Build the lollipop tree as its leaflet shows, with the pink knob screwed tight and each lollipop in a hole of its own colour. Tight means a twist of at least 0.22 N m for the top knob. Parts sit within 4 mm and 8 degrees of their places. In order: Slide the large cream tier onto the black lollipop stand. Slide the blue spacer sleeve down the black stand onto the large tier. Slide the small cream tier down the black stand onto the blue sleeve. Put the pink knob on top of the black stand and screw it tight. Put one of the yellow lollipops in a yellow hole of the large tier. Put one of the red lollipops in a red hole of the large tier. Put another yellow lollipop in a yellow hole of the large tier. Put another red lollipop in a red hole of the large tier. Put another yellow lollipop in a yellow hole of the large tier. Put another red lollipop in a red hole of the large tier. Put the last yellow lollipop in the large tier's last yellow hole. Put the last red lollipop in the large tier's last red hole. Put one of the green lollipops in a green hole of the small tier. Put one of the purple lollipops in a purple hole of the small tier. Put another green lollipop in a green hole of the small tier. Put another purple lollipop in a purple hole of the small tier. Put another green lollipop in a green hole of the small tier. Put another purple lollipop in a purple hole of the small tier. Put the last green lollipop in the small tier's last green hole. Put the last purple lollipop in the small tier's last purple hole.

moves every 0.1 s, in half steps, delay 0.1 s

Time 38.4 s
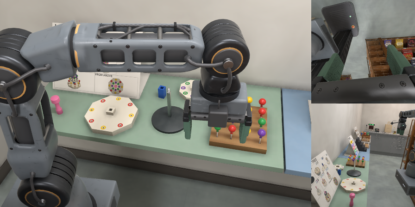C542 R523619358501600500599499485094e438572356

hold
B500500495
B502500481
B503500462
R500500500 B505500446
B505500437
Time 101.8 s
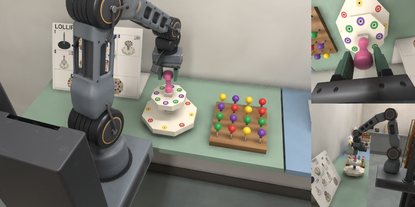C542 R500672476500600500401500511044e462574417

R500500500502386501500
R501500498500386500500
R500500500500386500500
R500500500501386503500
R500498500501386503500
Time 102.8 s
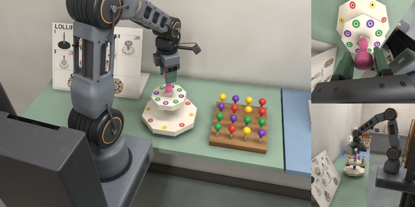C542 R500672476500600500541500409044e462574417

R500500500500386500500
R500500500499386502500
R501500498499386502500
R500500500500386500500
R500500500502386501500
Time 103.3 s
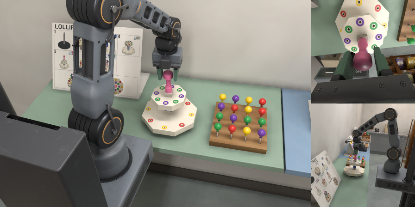C542 R500672475500600499599500490044e462574417

R500500500502386501500
R500500500500386500500
R500500500500386500500
R500500500499384502500
R500500500499384502500
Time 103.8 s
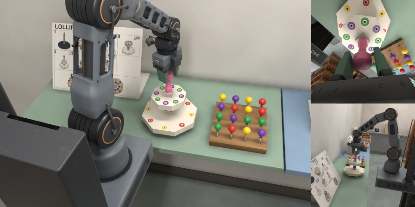C542 R500672475501600500558500581044e462574417

R500500500502386501500
R500500500502386501500
R500500500502394501480
R500500500500432500500
R500500500500474500500
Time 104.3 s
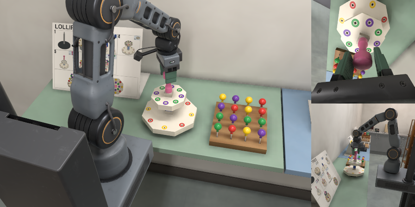C542 R500672476500600501464500593044e462574417

hold
hold
hold
hold
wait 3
R500500500500550500500
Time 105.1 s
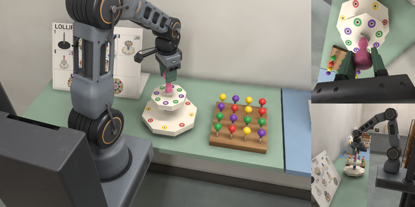C542 R500672475500600500459500591034e462574417

R500500500500600500500
R500500500498620499500
R502500501498622499500
R501500503498622499500
R501500503498622499500
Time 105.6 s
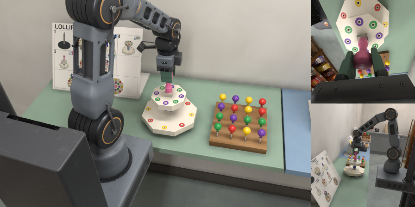C542 R500672475500600501537499593034e462574416

R501500503498622499500
R501500503498622499500
R501500503498622499500
R502500504498622499500
R502500504498622499500
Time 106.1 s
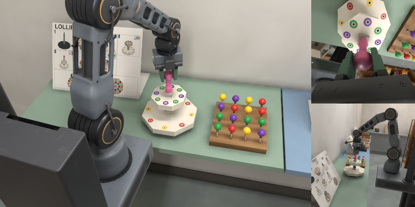C542 R500672475500600500600500507034e462574416

R502500504498622499500
R502500504498624499500
R503500502498624499500
R503500502498622499500
R503500502497622498500
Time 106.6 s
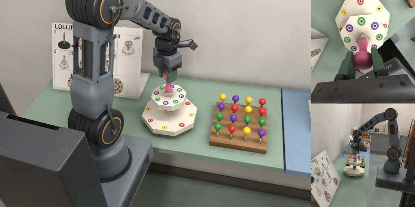C542 R499672475499600500549501413034e462574417

R503500502497622498500
R503500502497622498500
R504500500497622498500
R504500500496618500500
R504500500496600500500
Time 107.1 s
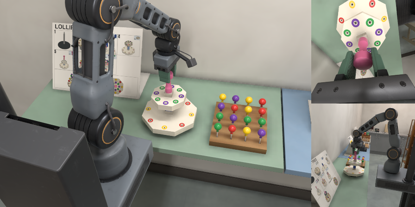C542 R499672475500600501443501418034e462574416

R503500499497580501500
R503500499497558501500
R503500499497540501500
R503500499497522501500
hold
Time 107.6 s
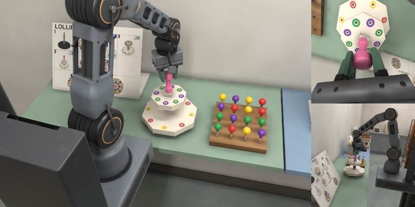C542 R500672475500600501405500470034e462574416

hold
R503500499499506502500
R503500499499510502500
R503500499499510502500
R503500499499510502500
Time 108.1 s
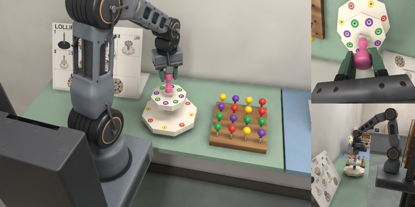C542 R500672475500600501403500476034e462574417

hold
hold
R503500499499502502515
R503500499499502502512
hold
hold
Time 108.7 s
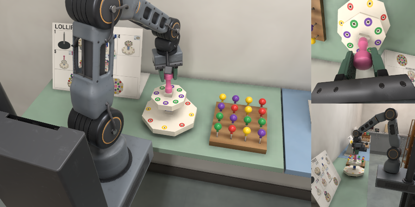C542 R500672475500600501402500480034e462574417

hold
hold
R500496500
R500484500
R500466500
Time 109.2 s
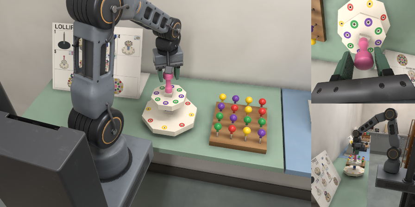C542 R500672475500600500402500481046e462574417

R502446501
R509436501500500500493
R531454507500502500500
R553482513500506500500
R573520518500510500500
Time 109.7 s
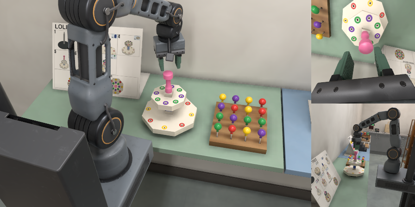C542 R503659476500600501402500481046e460573413

R585548521500514500500
R592564522498522499500
R593572523498530499500
R590576521500532500500
R587578522501530498500
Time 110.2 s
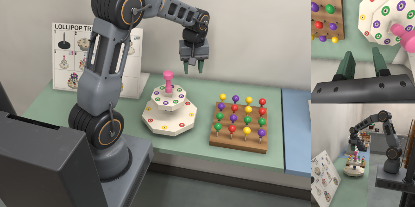C542 R525671481499600500400499498039e475580426

R587578522501526498500
R585578521501524498500
R579578519499520497500
R567572517499514497500
R540558510501508498500
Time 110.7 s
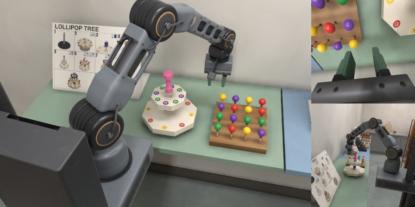C542 R547691487499600500402499521039e494597438

R519542504
R504522500
R502508501500500500500
hold
hold
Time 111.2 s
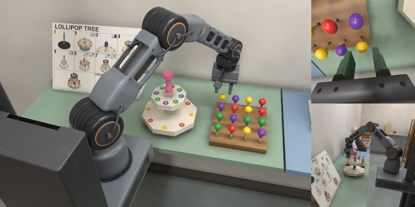C542 R553701488499600500403499525039e499605441

R500514500
R500526500501500498500
R501534498
R501530498501498498482
R501520498
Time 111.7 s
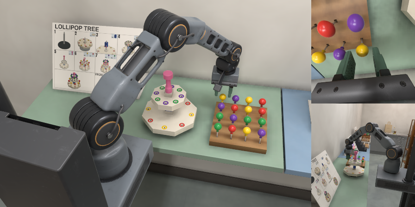C542 R553705488500600500403500525039e500607442

hold
hold
hold
hold
R500496500
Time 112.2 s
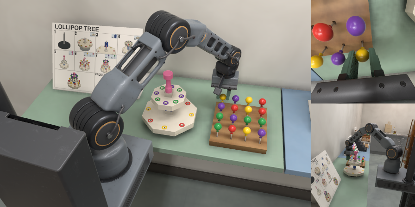C542 R553708488500600500403500524026e501608443

R500482500500500500494
R498462499
R498436499
R495418501
R477426507
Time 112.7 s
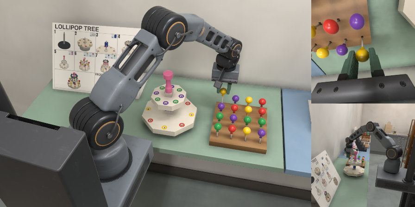C542 R553698488500600501403500524026e499604441

R452448511
R417470518
R390482525
R377492527
R375498526
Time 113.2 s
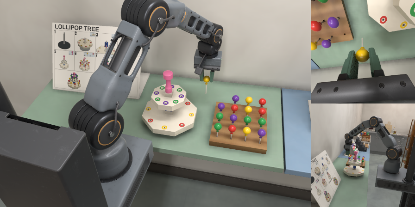C542 R533687492501600501403500524026e487592439

R381502524
R391506523
R420512517
R452518511
R481528505
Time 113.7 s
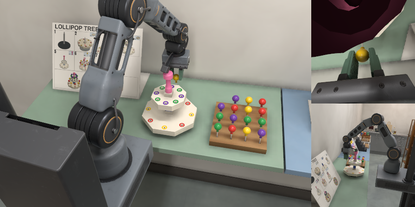C542 R506689498500600500403500524026e474586439

R496532502500500500500
R500522500
hold
hold
R500500500
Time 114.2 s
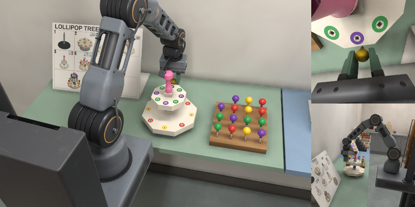C542 R505694498500600500403500524026e474588442

hold
R500500500503500499500
R502498501507500500500
hold
hold
hold
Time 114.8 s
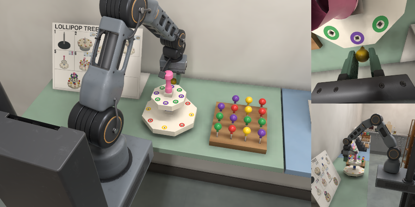C542 R505693498500600504403499524026e474587441

R500508500
R500520500502500501500
R500528500
R500530500
R500528500
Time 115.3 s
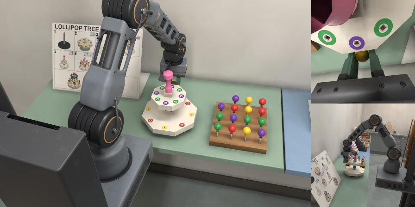C542 R505698498500600504403499524026e475589442

R502526501
R500516500
R500506500
hold
hold
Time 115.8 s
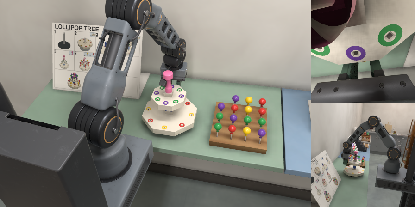C542 R505702498500600504403499524026e476591445

R500500500500500500515
R500500500500500500509
hold
hold
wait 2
R500492500
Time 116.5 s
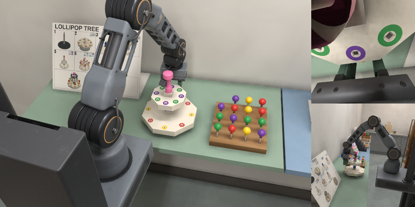C542 R505702498500600504403499524035e476591445

R501474498
R506462506500500500504
R513458517
R537468515
R568478499498500499500
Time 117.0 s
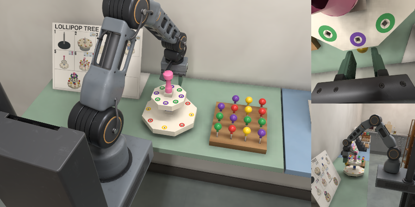C542 R506696500500600504403499524035e475589443

R595488478497500501500
R609494462496500500500
R616498455496500500500
R617500449496500500500
R616500446494500499500
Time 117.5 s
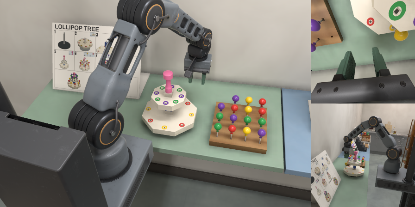C542 R531692494500600502403500524039e486593440

R613502444494500499500
R604504443
R592508443497500498500
R563516449
R525526459498500499500
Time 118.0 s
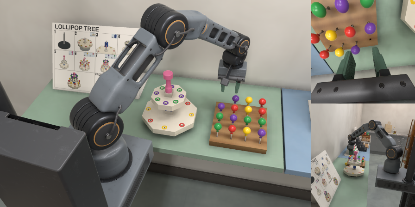C542 R559693479500600498403501524039e500601436

R500538469
R492550481
R496554491
R500548496
R499532497
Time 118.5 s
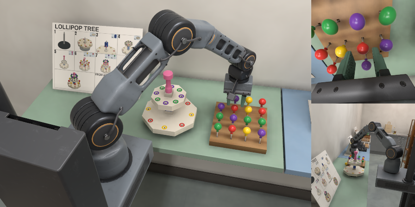C542 R562704472501600497403501524039e504604435

R498514499
hold
hold
hold
R502500501500500500482
hold
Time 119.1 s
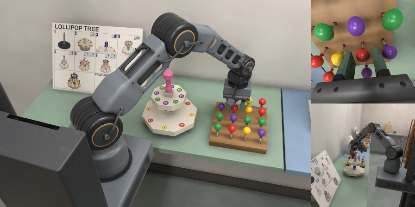C542 R562708471501600497403501524039e505606435

R500500500
hold
hold
hold
hold
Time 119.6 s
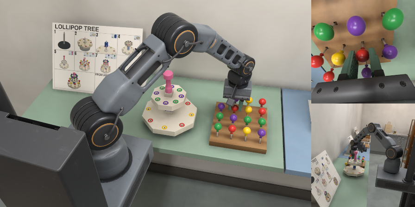C542 R562708471501600497403501524026e505607436

hold
R500490500500500500494
R500472500
R500446504
R501420510
R500406528499496502500
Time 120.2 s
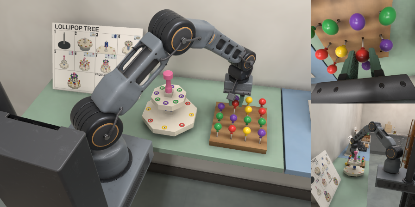C542 R562700472501600497403502524026e504604435

R497410552499490502500
R477426570500482500500
R445446572502478501500
R415462564502474501500
R397478555501466503500
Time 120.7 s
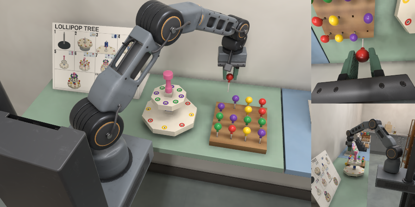C542 R554680487501600497401501510026e496598437

R387488549501464503500
R381494543502466501500
R379498539502468501500
R378502537501470503500
R379504535501468503500
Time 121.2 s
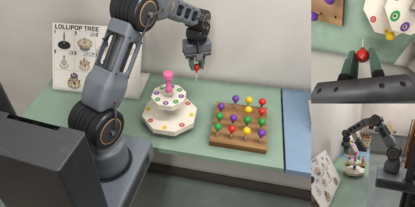C542 R523678499501600498402501479026e481589439

R379508530502464501500
R384516519502466501500
R395526505502476501500
R420538482501484503500
R450550459501486503500
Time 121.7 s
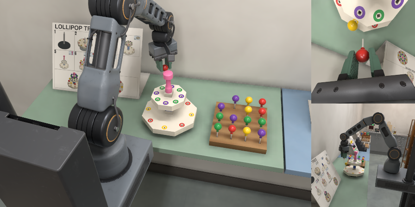C542 R493682503501600499411500454026e468584439

R475552452502490501500
R489546468
R495532485500498500500
R499516495
hold
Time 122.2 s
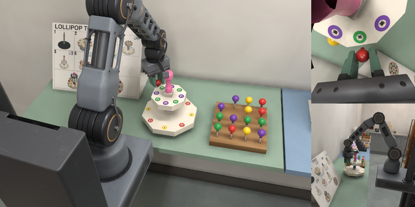C542 R488693495500600500414500448026e466584439

hold
R499506502
R497512501501500498500
R497516501
R497518501
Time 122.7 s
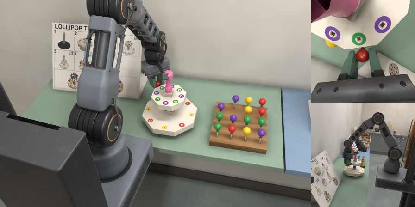C542 R488695495501600500414501449026e466584440

R500522500
R500526500
R500526500
R500522500
R500514500
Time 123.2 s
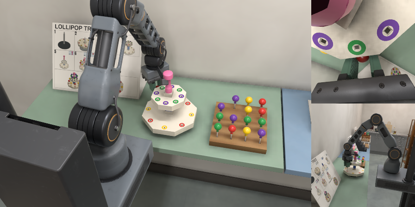C542 R487701495501600500414501448026e467587443

hold
hold
R500500500500500500515
R500500500500500500509
hold
hold
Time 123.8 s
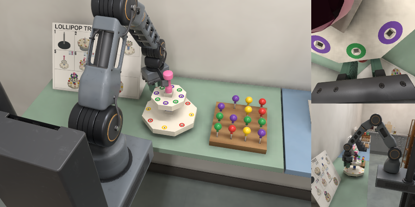C542 R487702496501600500414501448033e468587444

hold
hold
R500490500
R500474500
R502452501
